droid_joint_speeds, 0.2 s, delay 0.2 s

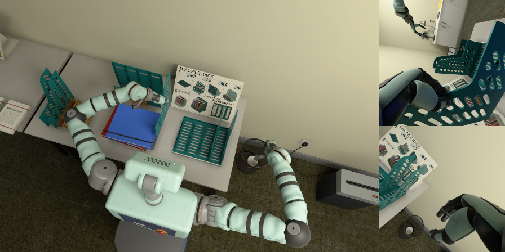R joints 38 126 -39 123 112 -45 40, 394 -421 384, 0 0 -100, 100 0 0, 27, tips 12 20 105, 18 59 105, 3 59 105. L joints 73 68 -58 104 -89 51 110, 529 134 357, 51 -12 -85, 8 99 -10, 0, tips 13 -32 104, 17 -42 105, 4 -43 106. Torso joints 300. Base. Camera -127 -128 1523, 43 7 -90, 27 -96 5

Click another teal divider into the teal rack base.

[0.00, 0.00, 0.02, 0.02, -0.01, -0.02, 0.04, 0.67, 0.000, 0.000, 0.000, 0.000, 0.000, 0.000, 0.000, 0.000, 0.000, -0.02, 0.01, 0.01, 0.00, 0.02, 0.00, -0.02, 1.00, 0.000, 0.000, 0.000, 0.000, 0.000, 0.000, 0.000, 0.000, 0.000, 0.000, 0.016, -0.270, 0.01]
